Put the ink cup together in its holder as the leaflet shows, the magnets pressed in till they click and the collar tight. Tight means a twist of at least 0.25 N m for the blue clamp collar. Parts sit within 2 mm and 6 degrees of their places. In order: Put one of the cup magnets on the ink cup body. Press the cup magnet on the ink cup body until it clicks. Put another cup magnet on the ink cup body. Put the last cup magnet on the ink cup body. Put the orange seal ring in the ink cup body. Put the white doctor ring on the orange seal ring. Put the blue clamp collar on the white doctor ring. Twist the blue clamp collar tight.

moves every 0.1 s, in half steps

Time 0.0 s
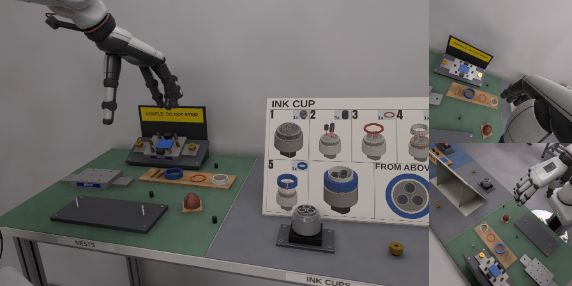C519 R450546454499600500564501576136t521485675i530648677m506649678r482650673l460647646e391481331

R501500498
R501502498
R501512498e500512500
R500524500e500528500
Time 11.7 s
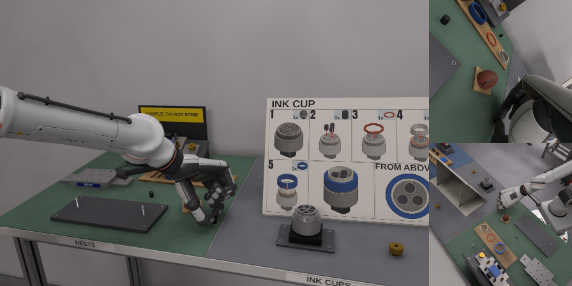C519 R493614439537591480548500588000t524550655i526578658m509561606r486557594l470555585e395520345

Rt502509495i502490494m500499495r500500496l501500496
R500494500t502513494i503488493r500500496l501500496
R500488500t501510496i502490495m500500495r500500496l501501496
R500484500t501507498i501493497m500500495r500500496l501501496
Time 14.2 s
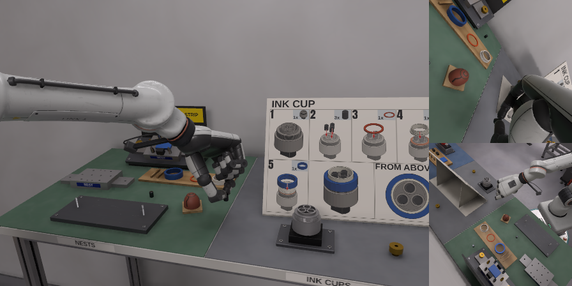C519 R502595434537591480548500588000t524551654i526577657m509564589r486561580l469559573e393520345

R570440464t501508496i501492495
R577454462t502510496i502490494
R582470459498500499500t502511496i502489494
R585480458t502512495i503488493
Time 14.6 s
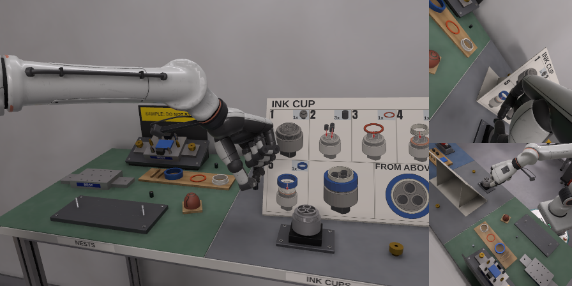C519 R519586426536591480547500588000t524551654i526577657m509563589r486561579l469559573e397519350

R587490457500500497500t502513494i503487492
R588500455
R576510461
R565516468
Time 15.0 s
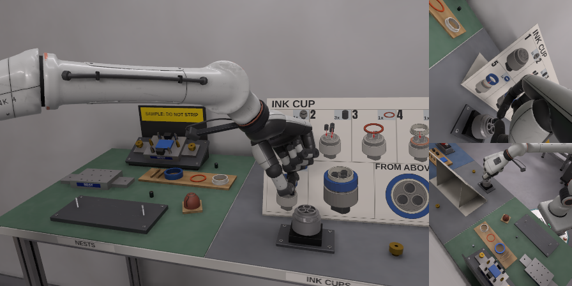C519 R537587418537591480547500588000t524551654i528577657m509563589r486561579l469559573e407520355

R545520477
R528524484
R513518493
R503510497t502511495i500489493m500501500
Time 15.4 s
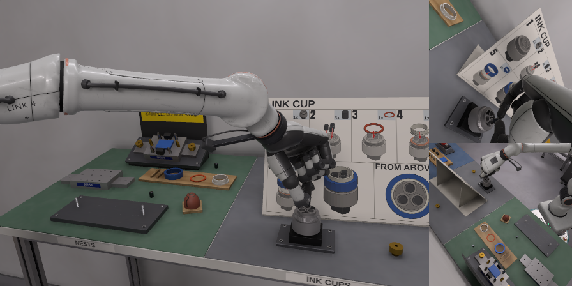C519 R543591415537591480547500588000t524551654i528577657m509564589r486561579l469559573e413520357

R498504499t502506497i500492495m500501499l500501499
R498502499t502505498i501494497
hold
hold
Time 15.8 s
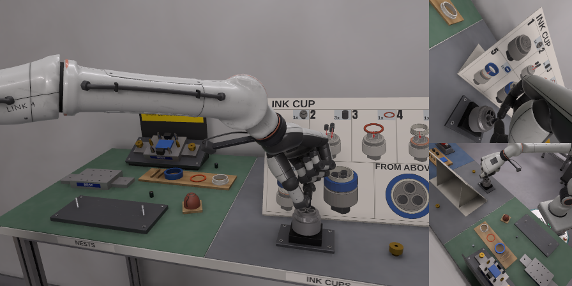C519 R543592415538591480547500588000t525551654i527577657m509564588r486561579l469560572e412520357

Rm500500501
hold
hold
R497498500
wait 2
R498498499
hold
R500500497
